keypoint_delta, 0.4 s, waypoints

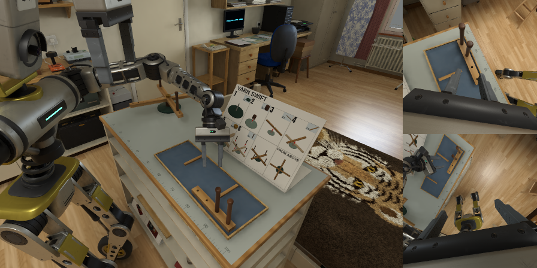R -155 131 419, 0 100 0, -8 0 -100, 110. L 35 502 558, 0 87 -50, -100 -1 -2, 40. Base. Camera 661, 0 57 82, 100 0 0

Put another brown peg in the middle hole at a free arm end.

R500500499500500501500500501 L518521441501500503492499498 B500500500
